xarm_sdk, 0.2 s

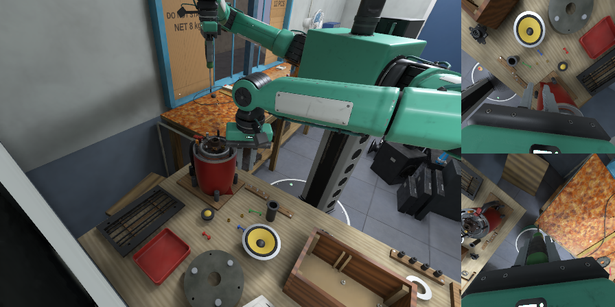R 499 -295 402, 0 0 -100, -26 -97 0, 29. L 585 151 226, 0 0 -100, 88 -47 0, 20. Base. Camera 837 516 602, -39 -69 -61, -88 46 4
right.set_servo_cartesian([498.6, -295.3, 401.7, 179.7, 0.1, -14.8])
right.set_gripper_position(224)
left.set_servo_cartesian([584.7, 150.6, 226.4, 179.9, 0.0, 61.8])
left.set_gripper_position(158)
base.move(0.0, 0.0, 0.0)

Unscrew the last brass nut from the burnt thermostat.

right.set_servo_cartesian([498.7, -295.3, 401.9, 179.7, 0.1, -14.8])
right.set_gripper_position(0)
left.set_servo_cartesian([586.0, 121.9, 252.5, 180.0, 0.0, 40.8])
left.set_gripper_position(120)
base.move(0.0, -0.1, 0.0)
